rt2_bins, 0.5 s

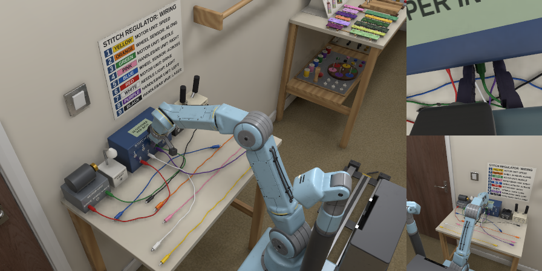R 650 17 935, 40 0 -91, 0 -100 0, 23. Base. Camera -134 749 1939, 44 -59 -67, -80 -59 -1

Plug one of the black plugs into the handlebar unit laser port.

0 104 116 155 128 128 114 175 128 128 128
